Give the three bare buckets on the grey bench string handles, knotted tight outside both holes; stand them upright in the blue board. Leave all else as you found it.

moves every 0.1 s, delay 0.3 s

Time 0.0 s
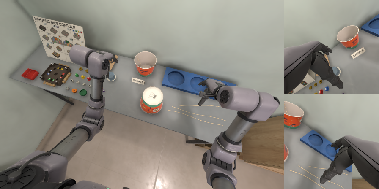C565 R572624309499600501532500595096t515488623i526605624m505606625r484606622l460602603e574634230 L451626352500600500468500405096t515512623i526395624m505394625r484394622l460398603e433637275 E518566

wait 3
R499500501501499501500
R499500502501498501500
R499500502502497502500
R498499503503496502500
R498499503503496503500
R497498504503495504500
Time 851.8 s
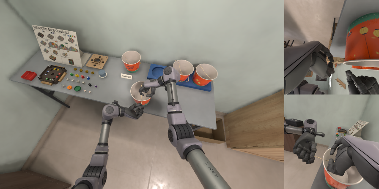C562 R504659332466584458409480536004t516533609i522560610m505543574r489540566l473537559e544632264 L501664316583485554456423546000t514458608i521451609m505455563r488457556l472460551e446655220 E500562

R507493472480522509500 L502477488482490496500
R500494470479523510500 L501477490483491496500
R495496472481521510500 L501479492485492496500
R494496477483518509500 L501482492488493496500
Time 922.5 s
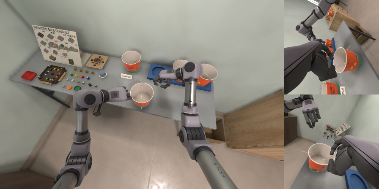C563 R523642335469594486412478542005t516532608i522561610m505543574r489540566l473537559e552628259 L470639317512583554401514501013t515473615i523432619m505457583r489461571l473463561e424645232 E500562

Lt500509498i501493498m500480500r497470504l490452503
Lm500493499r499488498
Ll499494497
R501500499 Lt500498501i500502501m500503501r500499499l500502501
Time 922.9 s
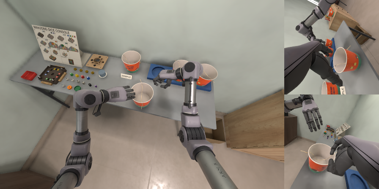C563 R523642335469594486412478542005t516532608i522561610m505543574r489540566l473537559e552628259 L470639317512584554401514501096t515509624i526398626m505398626r485401623l463410608e424645232 E500562

R505498498 L501500501498499499500t500494501i499507501m500508500r500505500l501506503
R511496495 L502501502496497499500t500491501i499510501m500511500r501509500l502509504
R520492492 L504502503494495499500t500489501i499510500m500511500r501511500l502509504
R527489488 L506503504492494498500t500489501i499510500m500511500r501511500l502510502
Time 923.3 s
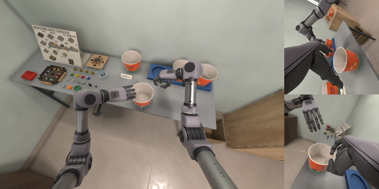C563 R523642335469594486412478542005t516532608i522561610m505543574r489540566l473537559e552628259 L470639317512584553401514501096t515511623i526396625m505396626r484396622l461401605e424645232 E500562

R532486486 L507504505490493497500i499510500m500511500r501511500l502510501
R534485485 L507504506489492498500i499511500m500511500r501511500l502509500
R534486484 L506503505489492498500t500499498i499510500m500511500r501511500l501507499
R534486484 L506503505489492497500t500496499i499510500m500511500r501511500l501506499
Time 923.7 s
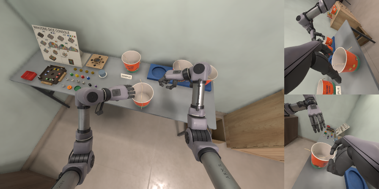C562 R534641338470594485412478541005t516532608i522561610m505543574r489540566l473537559e562632265 L474643324510588546402516490073t515498627i524410626m505410625r485409622l464415610e429647239 E500562

R534486485 L506504505489492497500t500492500i500505500m500505500r500505500l501503500
R534486485 L506504505489492498500t500490500i500505500m500504500r500505500l501503500
R534485485500500501500 L507504506489492498500t500489500i500504500
R533486485 L507503506490492497500t500500499i500502500m500501500
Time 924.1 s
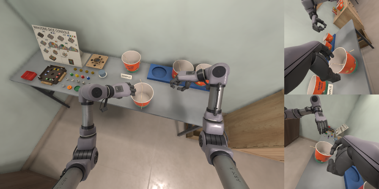C563 R548631324469594486412478542005t516532608i522561610m505543574r489540566l473537559e578629252 L475642320510595530405517476053t515492625i523423626m505425625r487424622l466424609e431643239 E500562

R533486485 L506504505490492498500t500497499i500504499m500502499
R532487485 L505505505490493498500t500498500i500501500m500501500
R527489488 L505507505491494498500t500494500
R520492492 L504509504494495498500t500497500i500501500
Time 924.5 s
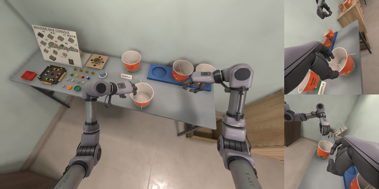C563 R561626318469594486412477542005t516532608i522561610m505543574r489540566l473537559e591626247 L477644321510598517408516464044t515485624i523426626m505426625r487426622l466426610e434641241 E500562

R511496495 L503513502497497499500t500492499i500503499m500502499
R504499498 L502516501t500498500i500499500m500499500
L502517501m500499500
L502515501
